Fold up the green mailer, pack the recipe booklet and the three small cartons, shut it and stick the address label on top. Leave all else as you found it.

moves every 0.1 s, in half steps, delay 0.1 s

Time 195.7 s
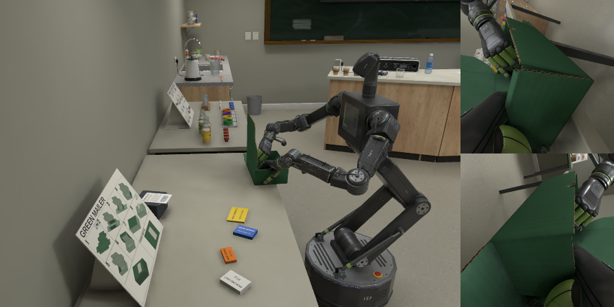C522 R534699702438578490511496401000t514533622i518545621m505545624r488546621l473588610e611669782 L540698644442582498510504401014t515468624i521439625m504440625r488440622l472438609e626667576

L500502496t500493498i500502499m500501499
L500498496500502504500t501485496i500505498m500503499
L501500497t500496499i500501500m500501500r500505500l500505500
Lt501490497i500504499m500502499
Lt501483493i499509497m500505498
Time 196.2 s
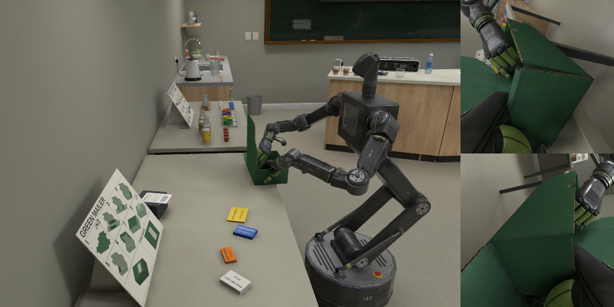C522 R534699701438578491511497401000t514533622i518545621m505545624r488546621l473588610e611669782 L540697643441581498509504401008t515465624i521442625m504442625r488443622l472442609e626666575

Lm500504498r500503499
Rt504524490i502492496m500492495r500497498 Lt501483494i499506498r500503499l501501500
R503520501t503516494i502496498m500494496r500498499 Lt501485494
R503520501t502509498i501499500m500496498r500499499l500502499 Lt501486495m500502499
R504520502501500497500t501505499i499502501m500497499 Lt501487496i500504499
R501516502t501502500i500503502m499498499r501500500 Lt501488496m500502500
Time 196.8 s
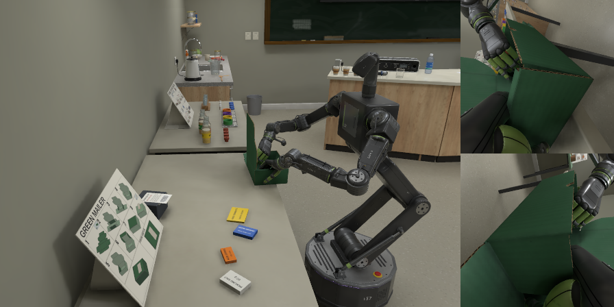C522 R534699701438578490511496401000t515532622i520545621m505545624r488545621l472587610e611669782 L540697643441581498509504400005t515464623i520444624m504444624r487444622l472443609e626666575

R498514501500500500500t501501500i501504502r500501500l500503499 Lt501489497i500503499m500501500l500501500
R497512499501502502500t501500500i501505502m500499499r500501501 Lt501490497
R496512500499502503500t500499500i501506503 Lt500492497i500502499
R493512500500500504500i500507503m500500501 Lt500493498i500501500
R491512501500500504500 Lt500494498m500499500
